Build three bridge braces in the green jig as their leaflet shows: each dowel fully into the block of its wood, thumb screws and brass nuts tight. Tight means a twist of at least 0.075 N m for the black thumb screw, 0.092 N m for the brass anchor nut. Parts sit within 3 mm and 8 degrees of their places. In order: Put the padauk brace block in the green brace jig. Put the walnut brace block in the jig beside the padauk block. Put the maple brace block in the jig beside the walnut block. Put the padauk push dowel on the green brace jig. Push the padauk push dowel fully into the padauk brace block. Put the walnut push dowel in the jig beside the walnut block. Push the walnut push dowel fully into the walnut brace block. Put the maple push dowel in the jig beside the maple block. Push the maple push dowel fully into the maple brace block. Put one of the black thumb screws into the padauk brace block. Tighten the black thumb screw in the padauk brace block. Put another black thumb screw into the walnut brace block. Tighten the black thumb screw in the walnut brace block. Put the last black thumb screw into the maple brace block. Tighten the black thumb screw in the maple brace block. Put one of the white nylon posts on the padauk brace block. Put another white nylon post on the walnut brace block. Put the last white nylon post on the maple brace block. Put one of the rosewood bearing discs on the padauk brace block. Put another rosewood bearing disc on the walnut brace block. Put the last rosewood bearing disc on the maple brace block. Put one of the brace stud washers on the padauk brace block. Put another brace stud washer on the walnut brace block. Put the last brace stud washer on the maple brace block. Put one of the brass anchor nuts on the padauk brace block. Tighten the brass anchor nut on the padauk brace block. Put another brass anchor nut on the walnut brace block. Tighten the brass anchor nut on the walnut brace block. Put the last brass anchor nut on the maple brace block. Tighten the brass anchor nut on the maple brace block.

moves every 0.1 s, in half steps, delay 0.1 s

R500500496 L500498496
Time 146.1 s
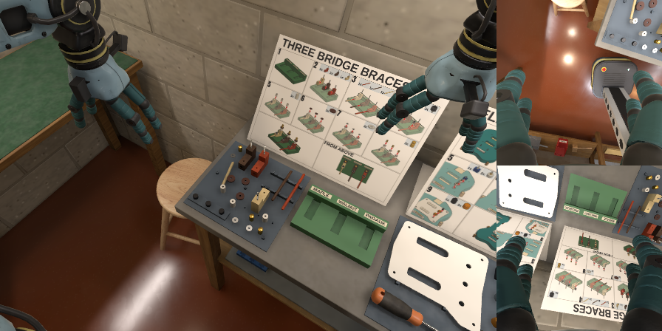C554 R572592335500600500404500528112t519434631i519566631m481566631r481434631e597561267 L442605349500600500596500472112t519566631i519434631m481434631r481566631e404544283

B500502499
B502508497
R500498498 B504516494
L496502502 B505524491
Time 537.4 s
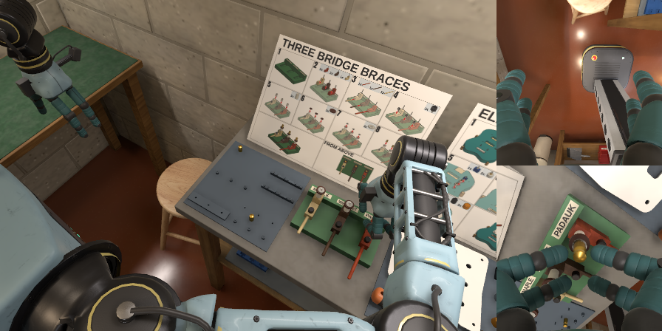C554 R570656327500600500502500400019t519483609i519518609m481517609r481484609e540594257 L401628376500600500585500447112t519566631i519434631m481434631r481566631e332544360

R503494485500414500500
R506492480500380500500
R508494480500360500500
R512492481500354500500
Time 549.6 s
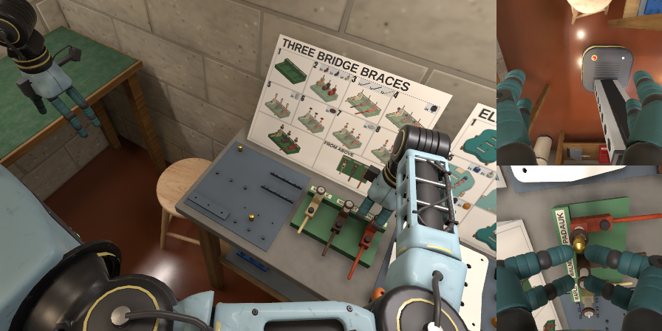C554 R571653330500600500438500421009t519487609i519513609m481512609r481487609e540592260 L401628376500600500585500447112t519566631i519434631m481434631r481566631e332544360

hold
Rt500501500i500498500m500499500r500501500
Rt500505500i500495500m500495500r500505500
Rt500505500i500495500
Rt500505500i500495500m500495500r500505500
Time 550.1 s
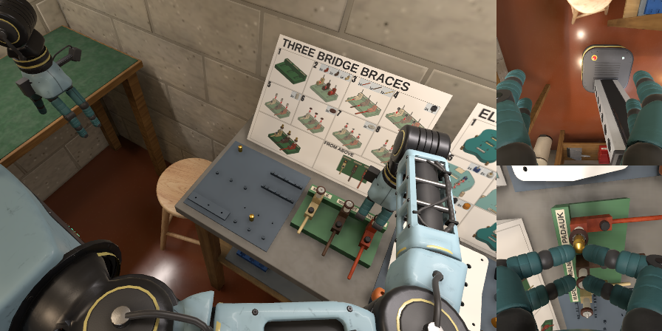C554 R571653329500600500439500421004t519490609i519510609m481510609r481490609e540592260 L401628376500600500585500447112t519566631i519434631m481434631r481566631e332544360

Rt500499500i500500499m500495500r500505500
Rt500502498i500497497m500499498r500502498
Rt500503497i500495496m500498497r500503497
R500500500500508500500m500498497
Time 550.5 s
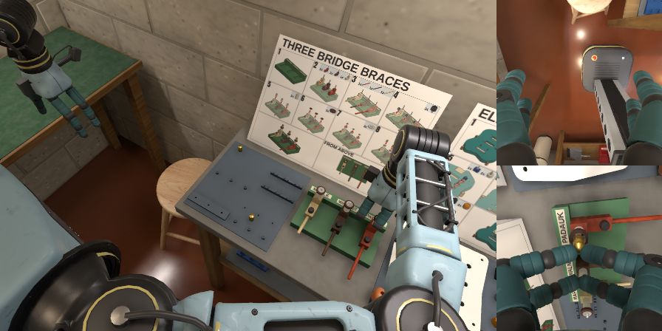C554 R571653329500600500439500421002t519491609i519509609m481507609r481493609e540592260 L401628376500600500585500447112t519566631i519434631m481434631r481566631e332544360

R500500500500518500500t500504497i500494496m500496497r500503497
R505502503500550500500r500504497
R510502508500590500500t500505497i500493496m500495497
R516502509500622500500
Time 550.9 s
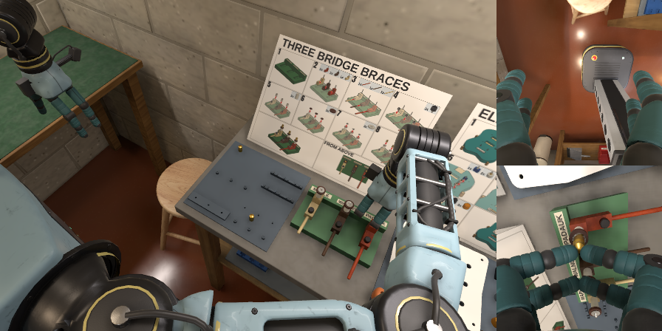C554 R572653330500600499427500432001t519491609i519509609m481506608r481494608e540592260 L401628376500600500585500447112t519566631i519434631m481434631r481566631e332544360

R518500506502640500500
R521500502502648500500
R522502497502650500500e501500514
R521502493500650500500e497498507
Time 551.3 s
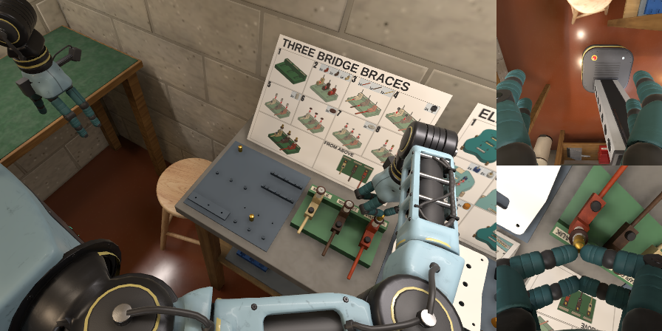C554 R575653331500600500400500502001t519491609i519509609m481506607r481494608e540593263 L401628376500600500585500447112t519566631i519434631m481434631r481566631e332544360

R520502488500650500500e501496506
R517502484500650500500
R514502479500650500500
R511502475500650500500i500492495r500505497
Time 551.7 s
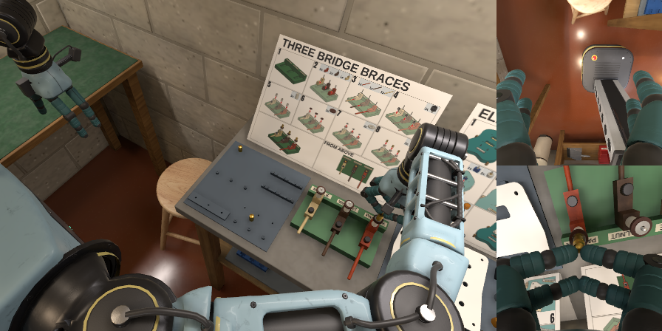C554 R578653330499600500435500576001t519491609i519509609m481506607r481494608e540592264 L401628376500600500585500447112t519566631i519434631m481434631r481566631e332544360

R507502474500650498500
R500502473500650498500
R495502475500650498500
R491502475500648500500e501494475
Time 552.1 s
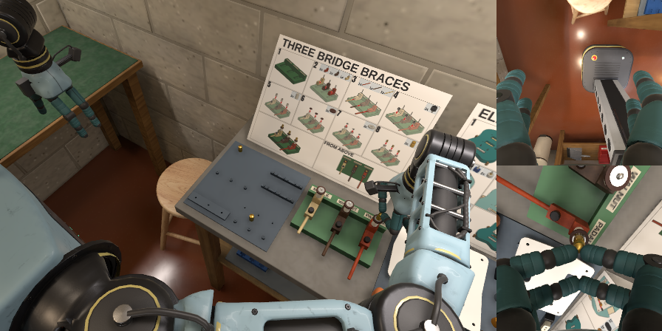C554 R579653326500600500514500599001t519491609i519509609m481506608r481494608e540593261 L401628376500600500585500447112t519566631i519434631m481434631r481566631e332544360

R487502478500648500500
R484502481500650500500
R479502486500650500500
R477502491500650500500
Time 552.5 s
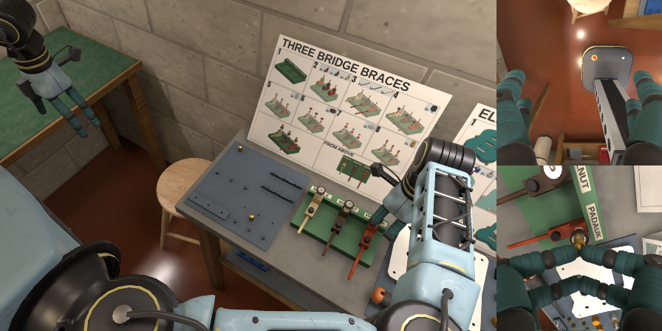C554 R577653323500600500583500555001t519491609i519509609m481506608r481494608e540592257 L401628376500600500585500447112t519566631i519434631m481434631r481566631e332544360

R474502495500650500500
R475502499500650500500
R474502504500648500500
R477502509500642500500e501498504
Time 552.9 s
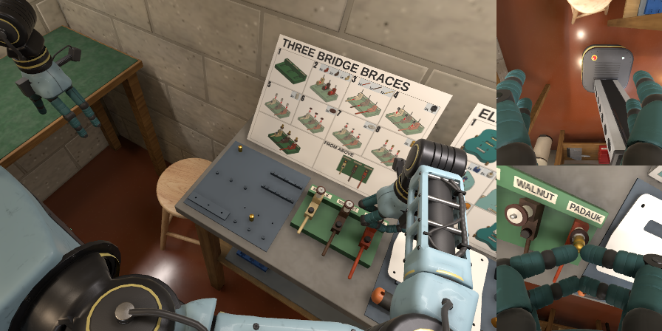C554 R574653322500600500597500474001t519491609i519509609m481506608r481494608e540593254 L401628376500600500585500447112t519566631i519434631m481434631r481566631e332544360

R482502510498630500500
R486502511500606500500
R490502508500578500500
R493502506500548500500
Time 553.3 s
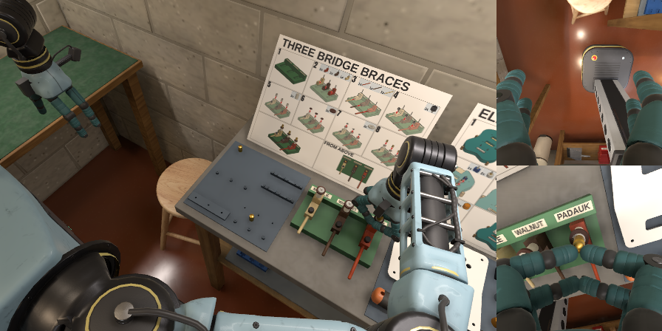C554 R571653324500600500558500418001t519491609i519509609m481506608r481494608e540593254 L401628376500600500585500447112t519566631i519434631m481434631r481566631e332544361

hold
hold
hold
hold
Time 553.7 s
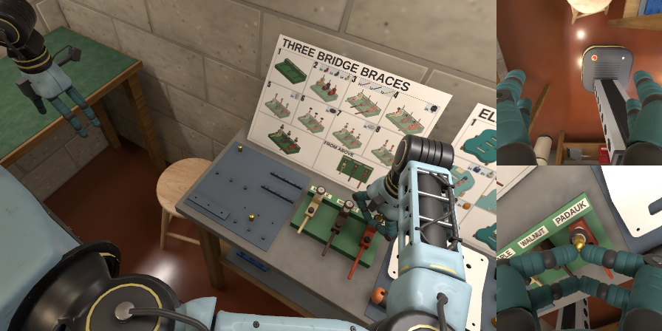C554 R570653324500600500544500410001t519491609i519509609m481506608r481494608e540593254 L401628376500600500585500447112t519566631i519434631m481434631r481566631e332544361

Rr500504497
Rt500502499i500496498m500498499r500502499
Rt500499500i500501500m500501500r500499500
Rt500497500i500503500m500502500r500498500
Rt500496500i500504500m500504500r500496500
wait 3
